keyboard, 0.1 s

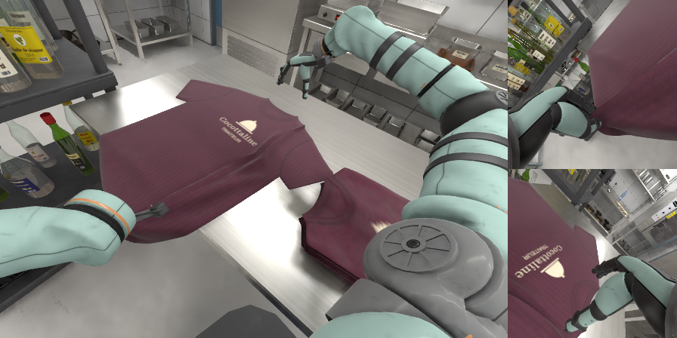R 149 297 572, 0 100 0, -70 0 71, 81, tips 13 -7 104, 18 87 105, 3 88 105. L -228 433 180, 0 100 0, 74 0 -68, 0, tips 14 -39 102, 18 -49 105, 5 -44 104. Base. Head -35 40. Camera 473, 9 76 64, 99 -12 0

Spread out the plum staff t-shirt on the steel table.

R> d9 f10 w4 x7 thumb 0 -4 -1 index 0 2 -1
